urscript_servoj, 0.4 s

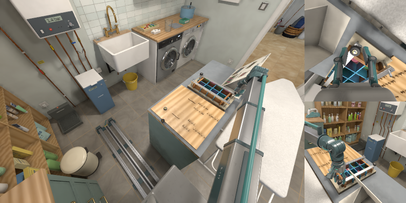R joints -12 93 206 206 1 -84 -112, 933 200 945, 15 5 -99, -81 -56 -15, 41. Torso joints 630. Base. Camera 6 225 1613, 42 45 -79, 73 -68 0
servoj([-0.2177, 1.6278, 0.206, 0.206, 0.0216, -1.4738, -1.9552])
rq_move(146)
set_torso([0.630])
set_base([0.000, 0.000, 0.0000])

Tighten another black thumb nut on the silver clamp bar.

servoj([-0.2170, 1.6279, 0.206, 0.206, 0.0247, -1.4749, -1.3655])
rq_move(255)
